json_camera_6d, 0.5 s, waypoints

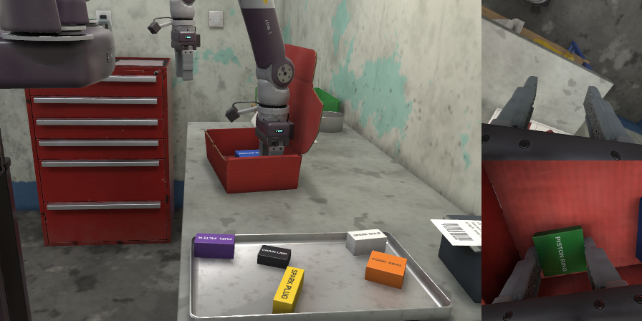R 65 25 988, -3 95 32, -24 -32 92, 54. L -165 -250 1279, -2 94 33, -38 -31 87, 60. Base. Camera 358, 3 -95 -32
{"right": {"position": [0.065, 0.025, 0.988], "rotation": [-0.971, 0.048, -0.234, -0.237, -0.317, 0.918], "gripper": 0.054}, "left": {"position": [-0.165, -0.250, 1.279], "rotation": [-0.924, 0.110, -0.366, -0.382, -0.310, 0.871], "gripper": 0.060}, "base": [0.000, 0.000, 0.000]}

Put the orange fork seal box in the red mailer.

{"right": {"position": [0.065, 0.025, 0.988], "rotation": [-0.971, 0.049, -0.234, -0.237, -0.318, 0.918], "gripper": 0.065}, "left": {"position": [-0.164, -0.250, 1.279], "rotation": [-0.924, 0.110, -0.366, -0.382, -0.310, 0.871], "gripper": 0.060}, "base": [0.000, 0.000, 0.000]}
